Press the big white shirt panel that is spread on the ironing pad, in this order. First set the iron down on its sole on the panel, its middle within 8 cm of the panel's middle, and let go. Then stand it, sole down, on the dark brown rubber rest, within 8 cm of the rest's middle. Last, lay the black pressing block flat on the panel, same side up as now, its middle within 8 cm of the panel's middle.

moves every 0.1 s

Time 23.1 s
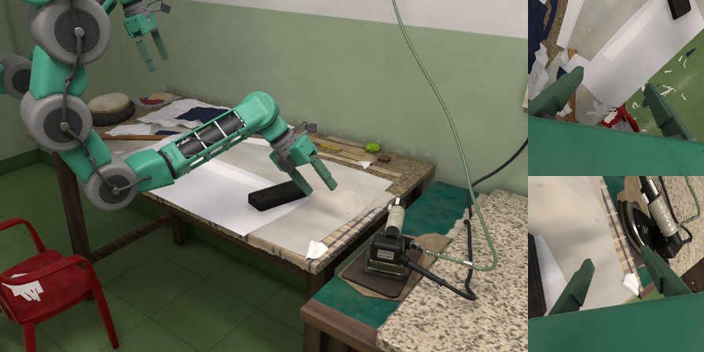C526 R537642513561579494557451434079e423610466 L426584601533594501486506401104e346581553

R461505532521501502506
R462505532522501502500
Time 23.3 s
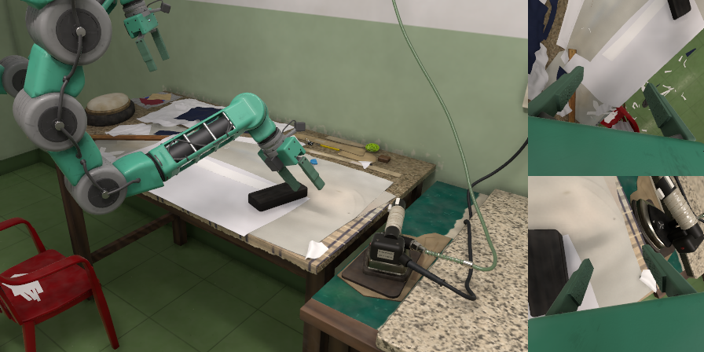C526 R529642519560580505557461428085e418610462 L426584601533594501486506401104e346581553

R462505532522501502506
R463506532522501502500
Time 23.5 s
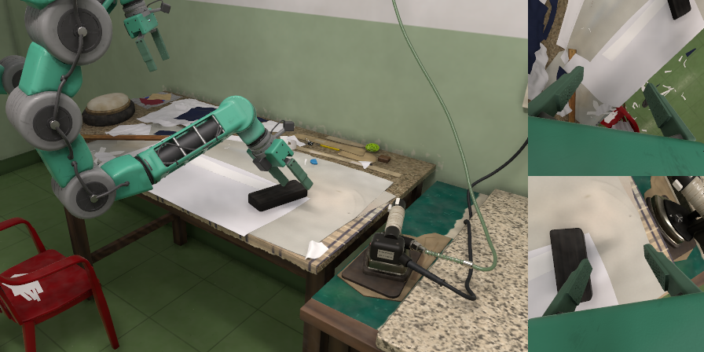C526 R522643525559579515557473422090e413610459 L426584601533594501486506401104e346581553

R464506532521501502505
R467506531520501501500
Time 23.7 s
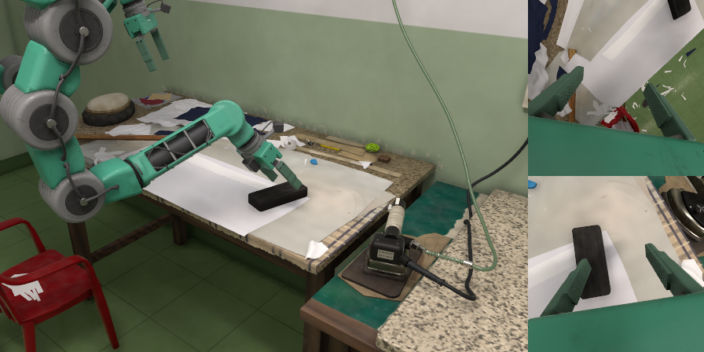C526 R515645531558577525557484419094e409610455 L426584601533594501486506401104e346581553

R471506529519501501500
R478505522514500501500
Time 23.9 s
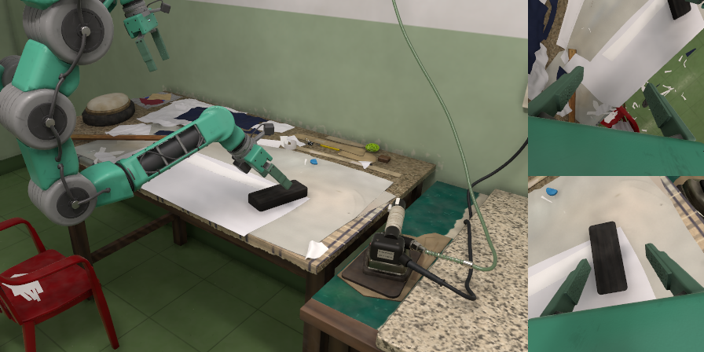C526 R510646537558574534556494417094e406610451 L426584601533594501486506401104e346581553

R486503514510500501500
R493501508
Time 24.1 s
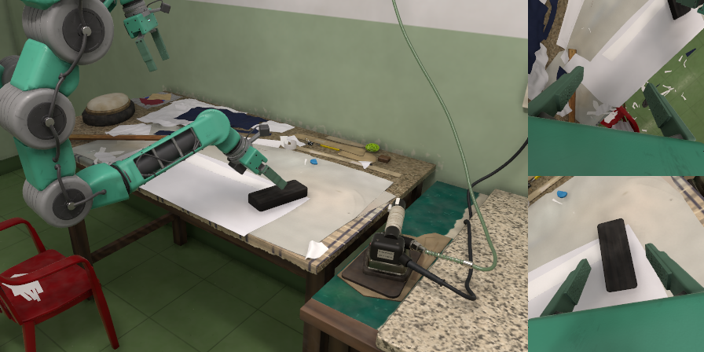C526 R508646539557573538556499417094e404610449 L426584601533594501486506401104e346581553

R497501503502500500503
R499500501501500500503
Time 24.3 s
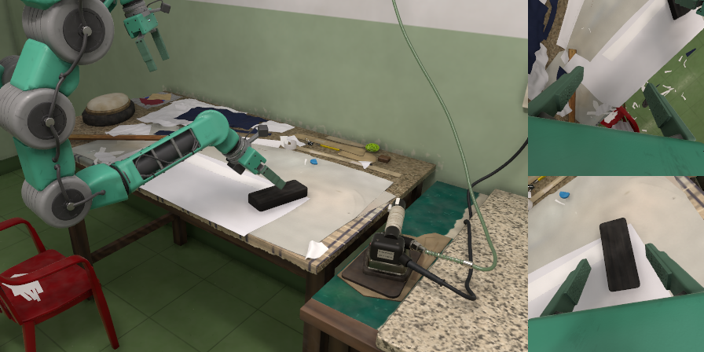C526 R507646540558572538556500417094e404610449 L426584601533594501486506401104e346581553

R500500500500500500503
R500500500500500500503
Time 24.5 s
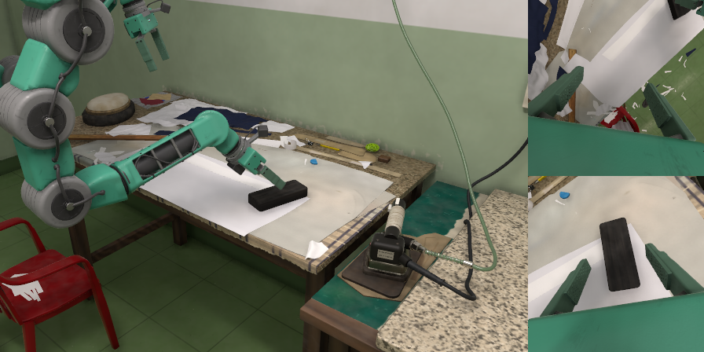C526 R507646540557572539556500417094e404610449 L426584601533594501486506401104e346581553

R500500500500500500503
hold
hold
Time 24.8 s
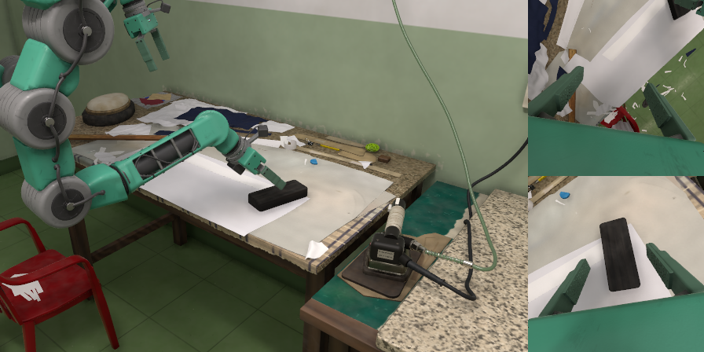C526 R507646540557572539556500417097e404610449 L426584601533594501486506401104e346581553

hold
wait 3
R503506502500500500497
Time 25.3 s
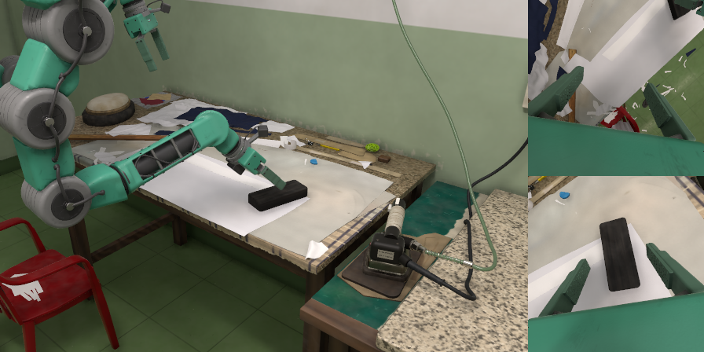C526 R507646540557572539556500417097e404610449 L426584601533594501486506401104e346581553

R506512504500500500495
R509519505
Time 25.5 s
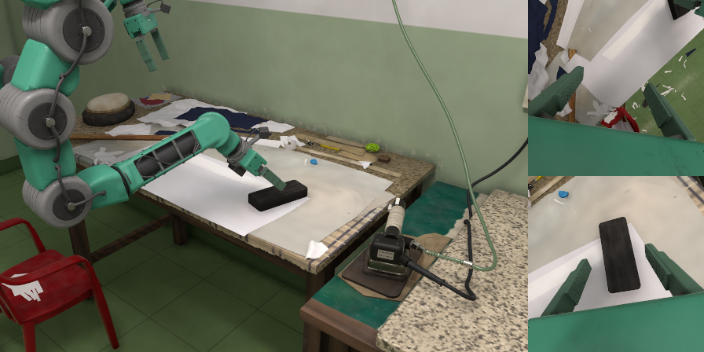C526 R508649540557572539556500417092e405610449 L426584601533594501486506401104e346581553

R510520506
R510523506500501500500
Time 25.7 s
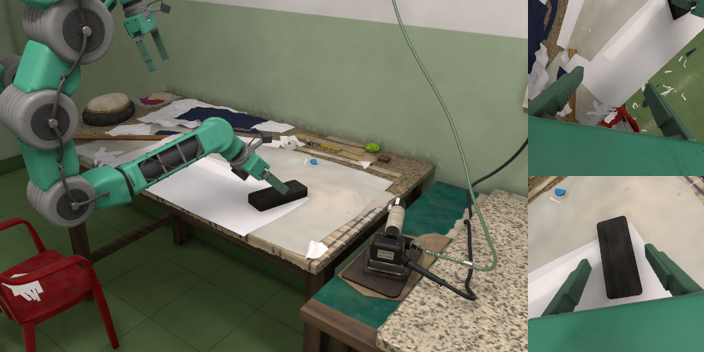C526 R510652541557572539556500417092e406611451 L426584601533594501486506401104e346581553

R510522507500501500496
R509519506
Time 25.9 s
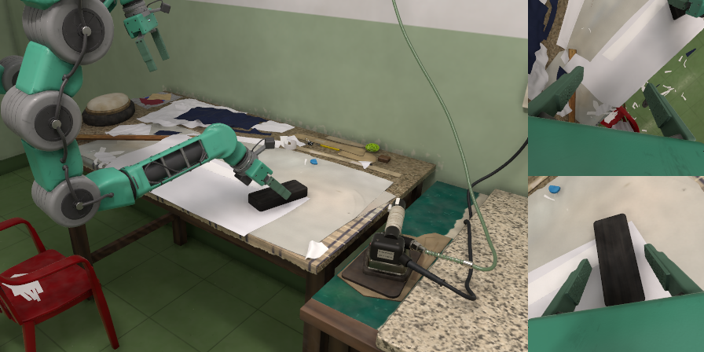C526 R512656543558572538555500417088e407611452 L426584601533594501486506401104e346581553

R507516504
R504509502
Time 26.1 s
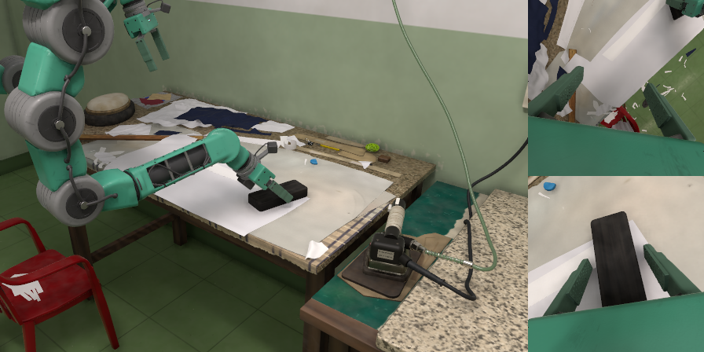C526 R514660543558572538555500417088e409612454 L426584601533594501486506401104e346581553

hold
hold
